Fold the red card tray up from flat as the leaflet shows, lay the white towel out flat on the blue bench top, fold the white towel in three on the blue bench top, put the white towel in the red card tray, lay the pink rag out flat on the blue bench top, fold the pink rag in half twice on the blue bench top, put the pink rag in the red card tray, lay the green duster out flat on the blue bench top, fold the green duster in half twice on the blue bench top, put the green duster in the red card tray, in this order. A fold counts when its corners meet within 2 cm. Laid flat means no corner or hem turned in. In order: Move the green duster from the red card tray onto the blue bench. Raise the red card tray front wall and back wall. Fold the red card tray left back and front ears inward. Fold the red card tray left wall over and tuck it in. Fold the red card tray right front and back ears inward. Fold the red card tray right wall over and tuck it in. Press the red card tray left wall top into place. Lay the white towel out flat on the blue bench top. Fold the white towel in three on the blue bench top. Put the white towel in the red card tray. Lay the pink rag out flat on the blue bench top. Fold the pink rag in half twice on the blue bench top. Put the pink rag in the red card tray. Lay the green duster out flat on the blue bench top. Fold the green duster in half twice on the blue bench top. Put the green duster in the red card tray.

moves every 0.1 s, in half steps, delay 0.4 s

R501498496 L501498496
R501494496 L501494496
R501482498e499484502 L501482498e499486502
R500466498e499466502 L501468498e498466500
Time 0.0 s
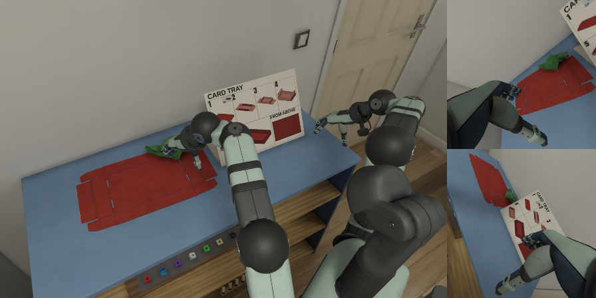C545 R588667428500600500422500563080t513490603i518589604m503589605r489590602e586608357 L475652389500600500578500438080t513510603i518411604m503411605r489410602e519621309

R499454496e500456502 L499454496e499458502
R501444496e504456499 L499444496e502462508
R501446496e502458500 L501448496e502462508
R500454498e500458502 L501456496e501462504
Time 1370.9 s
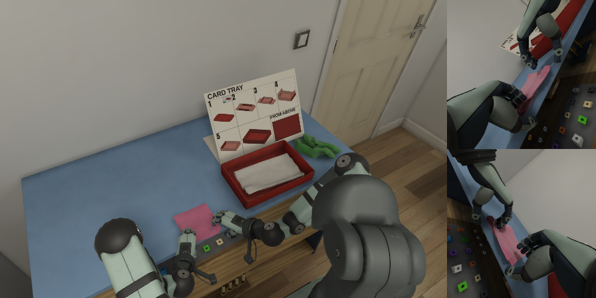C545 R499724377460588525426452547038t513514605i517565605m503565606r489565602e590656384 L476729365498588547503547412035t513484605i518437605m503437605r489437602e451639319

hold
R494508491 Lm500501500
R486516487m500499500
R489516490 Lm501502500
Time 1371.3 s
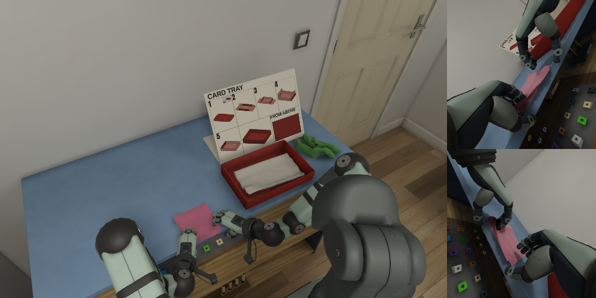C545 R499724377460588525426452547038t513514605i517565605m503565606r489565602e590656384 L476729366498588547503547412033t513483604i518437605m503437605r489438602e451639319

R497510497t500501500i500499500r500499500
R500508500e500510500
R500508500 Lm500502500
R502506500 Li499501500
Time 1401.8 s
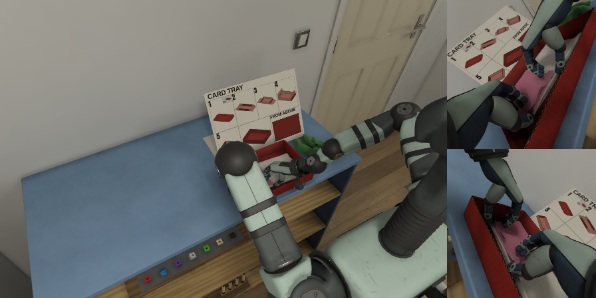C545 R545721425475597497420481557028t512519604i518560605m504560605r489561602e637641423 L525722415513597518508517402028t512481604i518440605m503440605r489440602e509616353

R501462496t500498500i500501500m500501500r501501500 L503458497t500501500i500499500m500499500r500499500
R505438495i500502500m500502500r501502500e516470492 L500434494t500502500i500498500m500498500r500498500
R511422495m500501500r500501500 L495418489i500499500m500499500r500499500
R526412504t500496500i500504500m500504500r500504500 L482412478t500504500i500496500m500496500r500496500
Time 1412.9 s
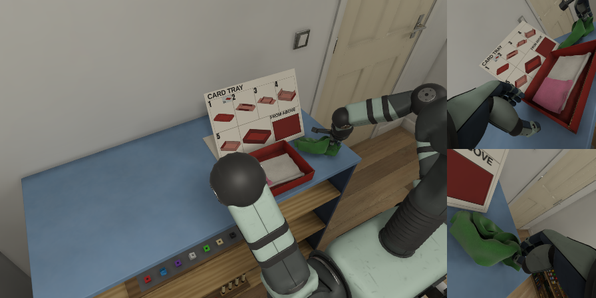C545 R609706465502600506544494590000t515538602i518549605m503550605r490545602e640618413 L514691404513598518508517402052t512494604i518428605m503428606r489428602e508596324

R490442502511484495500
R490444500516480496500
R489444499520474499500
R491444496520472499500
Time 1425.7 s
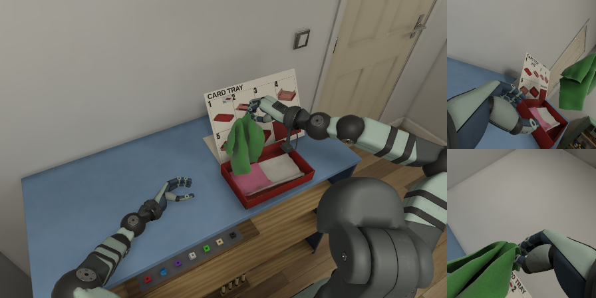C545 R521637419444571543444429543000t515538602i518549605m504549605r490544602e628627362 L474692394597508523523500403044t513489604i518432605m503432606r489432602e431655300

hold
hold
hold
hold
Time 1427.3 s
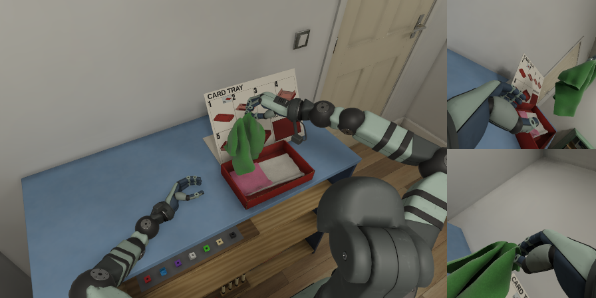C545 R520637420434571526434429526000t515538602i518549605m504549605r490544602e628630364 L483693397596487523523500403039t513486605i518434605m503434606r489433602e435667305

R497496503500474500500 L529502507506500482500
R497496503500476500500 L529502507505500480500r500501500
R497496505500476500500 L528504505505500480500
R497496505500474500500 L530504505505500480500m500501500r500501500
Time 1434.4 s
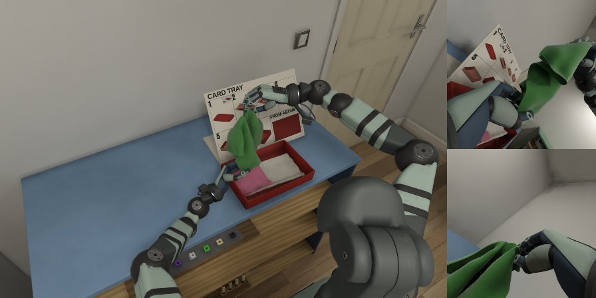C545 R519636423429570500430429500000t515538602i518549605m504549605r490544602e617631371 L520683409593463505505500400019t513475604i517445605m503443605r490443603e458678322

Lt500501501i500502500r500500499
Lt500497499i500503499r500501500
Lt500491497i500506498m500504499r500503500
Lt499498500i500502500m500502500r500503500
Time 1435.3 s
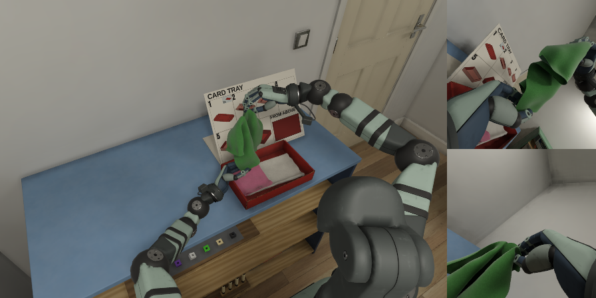C545 R519636423429570500430429500000t515538602i518549605m504549605r490544602e617631371 L520683409593463505505500400008t513469603i517450604m504448605r490450602e458678322

Lt501492497i500505498m500502499r500502500
Lt500503501i500499501m500500501r500499500
Lt500501502i500501501m500503501r500502500
Lr500505500
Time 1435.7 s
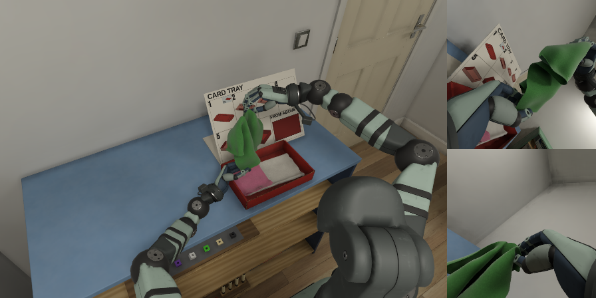C545 R519636423429570500430429500000t515538602i518549605m504549605r490544602e617631371 L520683409593463505505500400005t513468603i517451605m504450605r490452602e458678322

Lt500498501i500505500m500505500r500505500
Lt500495500i500505500m500505500r500506500
Lt500495500i500505500m500505500r500506500
Lt500494500i500506499m500505500
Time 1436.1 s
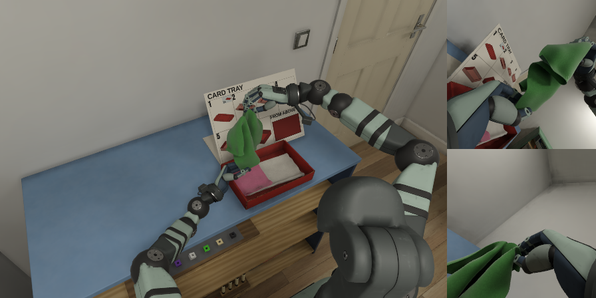C545 R519636423429570500430429500000t515538602i518549605m504549605r490544602e617631371 L520683409593463505505500400004t513468604i517452605m504451605r489452602e458678322

Lt500492499i500507498m500506499
Lt500491497i500505498m500503498
Lt501481494i499511496m500507497
Lt502474490i498515494m501509496
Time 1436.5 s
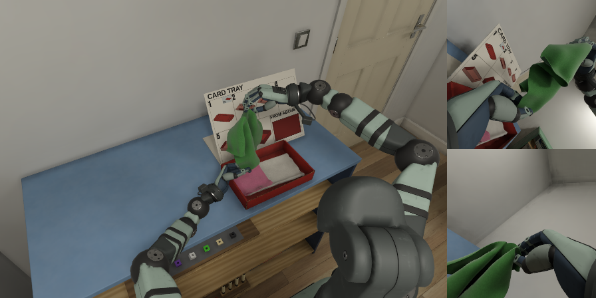C545 R519636423429570500430429500000t515538602i518549605m504549605r490544602e617631371 L520683409593463505505500400000t513467606i517455606m503456606r489459603e458678322

Lt502472489i498515494m501509496
hold
Lt502472489m501509495
L499496494
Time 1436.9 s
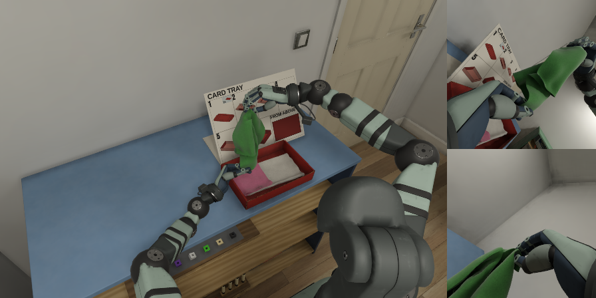C545 R519636423429570500430429500000t515538602i518549605m504549605r490544602e617631371 L520683409593463505505500400000t513467606i518457606m503457606r489461602e458678322

hold
hold
hold
hold
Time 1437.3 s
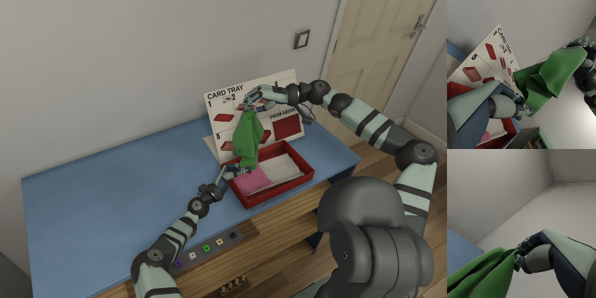C545 R519636423429570500430429500000t515538602i518549605m504549605r490544602e617631371 L520683408593463505505500400000t513466606i518456606m504458607r489461602e458678322

hold
hold
hold
hold
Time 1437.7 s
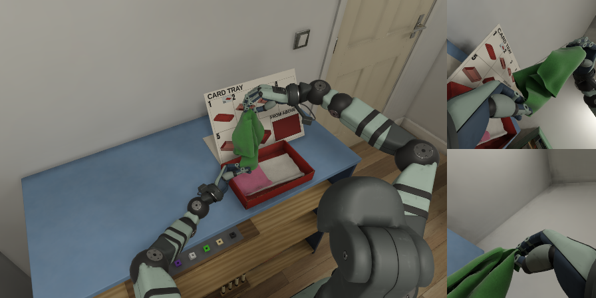C545 R519636423429570500430429500000t515538602i518549605m504549605r490544602e617631371 L520683408593463505505500400000t513466606i518456606m504458607r489461602e458678322

L499498496
hold
hold
hold
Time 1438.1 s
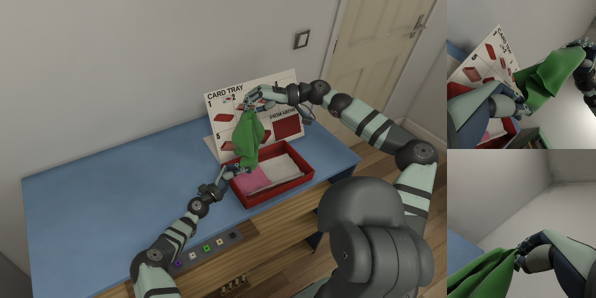C545 R519636423429570500430429500000t515538602i518549605m504549605r490544602e617631371 L520683408593463505505500400000t513466606i518456606m504458607r489461602e458678322

hold
hold
hold
hold
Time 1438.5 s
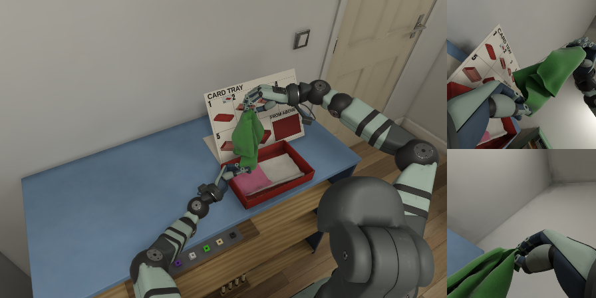C545 R519636423429570500430429500000t515538602i518549605m504549605r490544602e617631371 L520683408593463505505500400000t513466606i518456606m504458607r489461602e458678322

hold
hold
hold
hold
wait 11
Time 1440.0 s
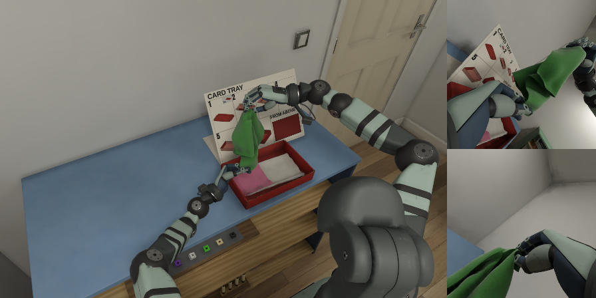C545 R519636423429570500430429500000t515538602i518549605m504549605r490544602e617631371 L520683408593463505505500400000t513466606i518456606m504458607r489461602e458678322

hold
hold
hold
hold
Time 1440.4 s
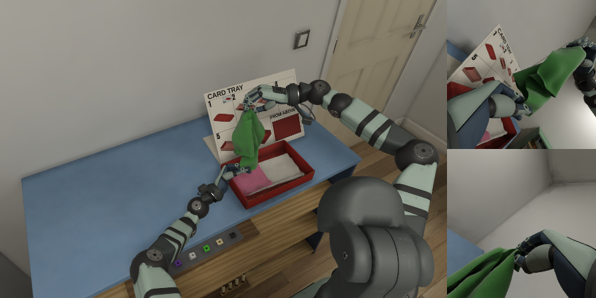C545 R519636423429570500430429500000t515538602i518549605m504549605r490544602e617631371 L520683408593463505505500400000t513466606i518456606m504458607r489461602e458678322

hold
hold
hold
hold
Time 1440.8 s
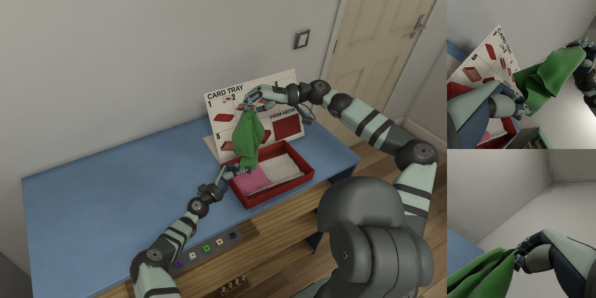C545 R519636423429570500430429500000t515538602i518549605m504549605r490544602e617631371 L520683408593463505505500400000t513466606i518456606m504458607r489461602e458678322

hold
hold
L497494497
L483482492499498513500
R499498494 L468466487498496525500
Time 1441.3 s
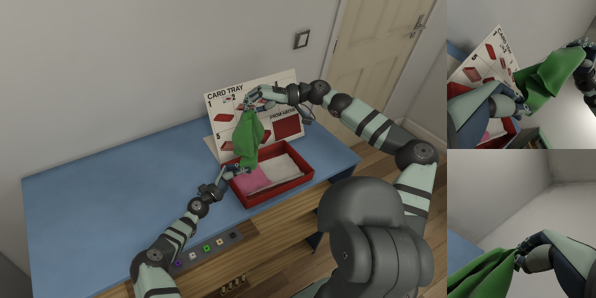C545 R519636423429570500430429500000t515538602i518549605m504549605r490544602e617631371 L520683408593463505505500400000t513466606i518456606m504458607r489461602e458678322

R496498493 L459458484498494532500
R496498493500502500500 L460458481498494532500
L462458481497496530500
R499498494 L462460481497496530500
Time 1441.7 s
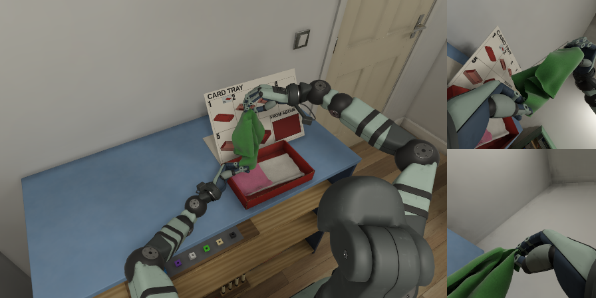C545 R519636423429570500430429500000t515538602i518549605m504549605r490544602e617631371 L516680408596472506506499400000t513466606i518456606m504458607r489461602e452669320

R499500494 L463462483498496532500
R497500495 L465462484498496532500
R497500495502502500500 L469462485501496531500
L472464488504500532500
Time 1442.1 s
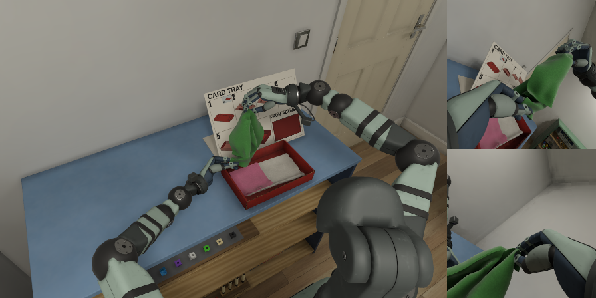C545 R518636422429570500430429501000t515538602i518549605m504549605r490544602e618631371 L508672404599495511511499401000t513466606i518456606m504458607r489461602e444649314

R499498496 L473468490504502532500
L477470491503502530500
R497500497500502500500 L479466491505500530500
R497500495 L479464491506500532500
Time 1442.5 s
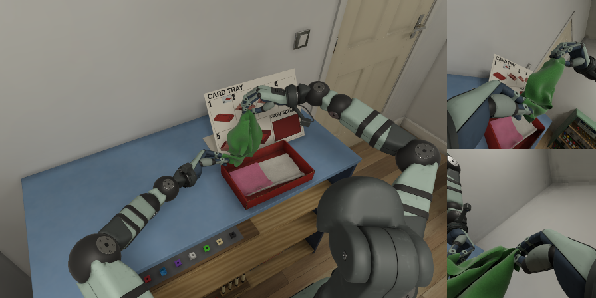C545 R518636422429571501429429501000t515538602i518549605m504549605r490544602e618631371 L501665402597518513513502401000t513466606i518456606m504458606r489461602e442633307

R497498495 L479466489504502532500
R497498495 L479468491503502530500
R496498493 L480466493506502532500
R496500493500502500500 L480468493506502532500
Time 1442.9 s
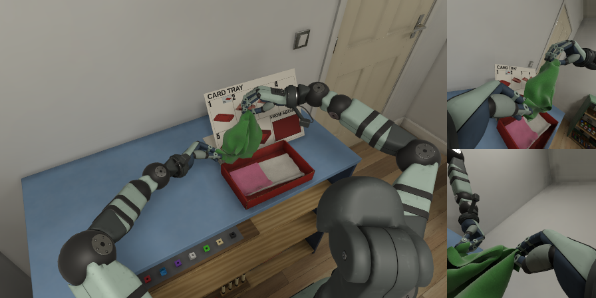C545 R518636422429570502430429502000t515538602i518549605m504549605r490544602e618631371 L496659401591540514511509401000t513466606i518456606m504458606r489461602e445622303

R497498495 L479468491504500532500
L481472490504500532500
L483472492508504531500
R499498494 L483474492509506529500
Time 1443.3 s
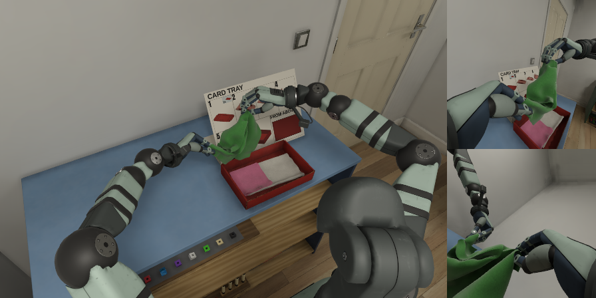C545 R517636422429570502430429502000t515538602i518549605m504549605r490544602e618631370 L491652400579560514507514401000t513466606i518456606m504458606r489461602e450613299

R497500495500502498500 L484474494512504530500
R497500495 L486474493512504530500
L488472493512506530500
L488472493512506530500
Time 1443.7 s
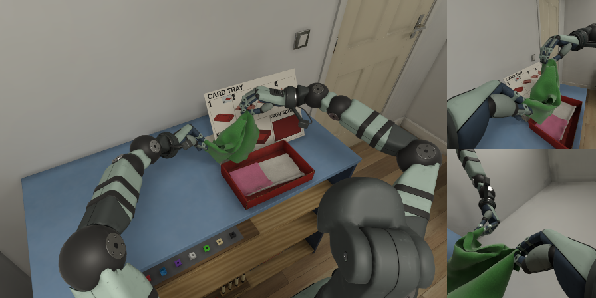C545 R517636421429570503430429502000t515538602i518549605m504549605r490544602e618631370 L487647398563576516501520402000t513465606i518456606m504458606r489461602e456606296

L488474493512504530500
L488476493512504530500
L488476493512506530500
L488476493511506526500
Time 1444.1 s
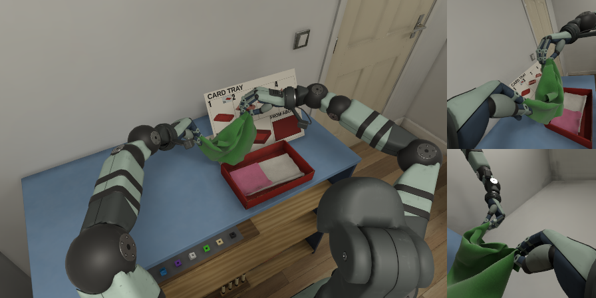C545 R516636421430571503429430503000t515538602i518549605m504549605r490544602e618630370 L483642398545587521491528404000t513466606i518456606m504458606r489461602e462601293

L492484494506504517500
hold
hold
hold
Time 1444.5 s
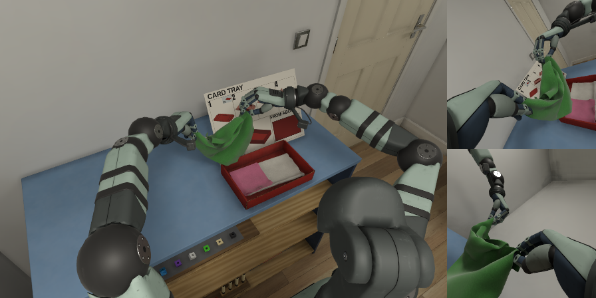C545 R517636421430571503429430503000t515538602i518549605m504549605r490544602e618630370 L480637397526592528481533408000t513465606i519456606m504458606r489461602e467596290

hold
R499498496
R499498494 L499500496
L499500496
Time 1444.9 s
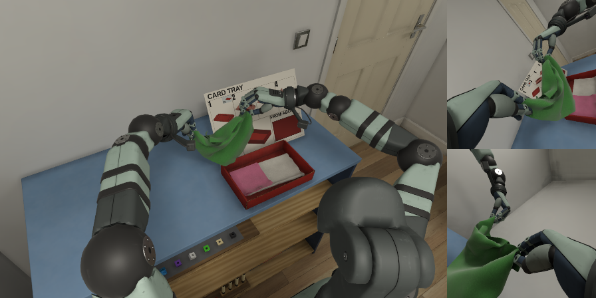C545 R516636421430571503429430503000t515538602i518549605m504549605r490544602e618630370 L480637397524593528479533408000t513465606i519456606m504458606r489461602e468596290

hold
hold
hold
hold
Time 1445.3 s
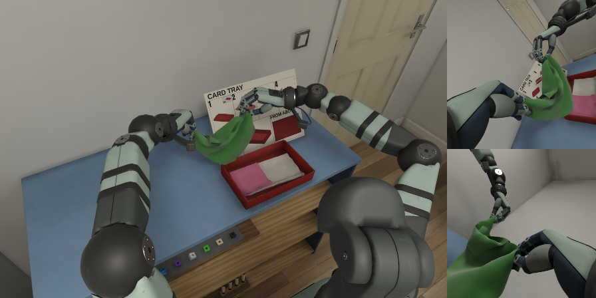C545 R516636421430571503429430503000t515538602i518549605m504549605r490544602e618630370 L480637397524593528479533408000t513465606i519456606m504458606r489461602e468596290

hold
hold
hold
hold
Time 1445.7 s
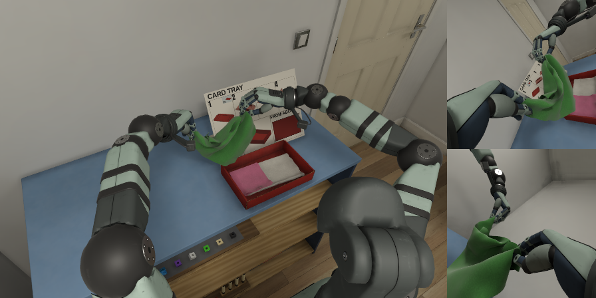C545 R516636421430571503429430503000t515538602i518549605m504549605r490544602e618630370 L480637397524593528479533408000t513465606i519456606m504458606r489461602e468596290

hold
hold
hold
hold
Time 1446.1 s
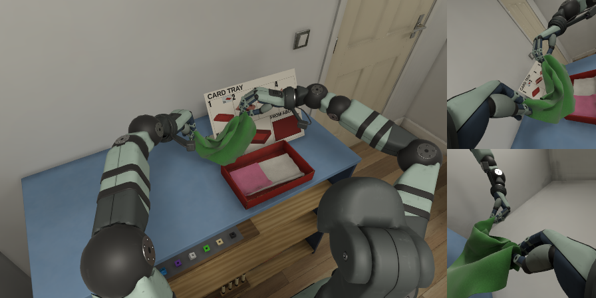C545 R516636421430571503429430503000t515538602i518549605m504549605r490544602e618630370 L480637397524593528479533408000t513465606i519456606m504458606r489461602e468596290

hold
hold
hold
hold
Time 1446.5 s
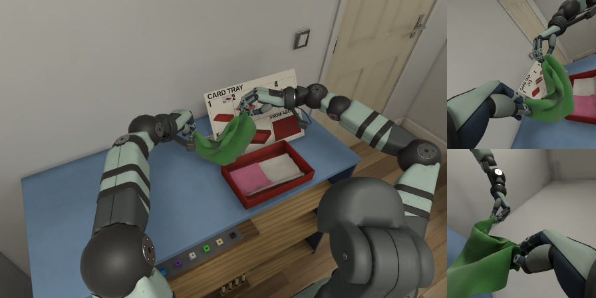C545 R516636421430571503429430503000t515538602i518549605m504549605r490544602e618630370 L480637397524593528479533408000t513465606i519456606m504458606r489461602e468596290

hold
hold
hold
hold
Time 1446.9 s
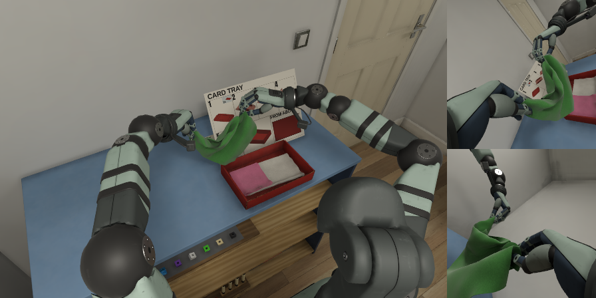C545 R516636421430571503429430503000t515538602i518549605m504549605r490544602e618630370 L480637397524593528479533408000t513465606i519456606m504458606r489461602e468596290

hold
hold
hold
hold
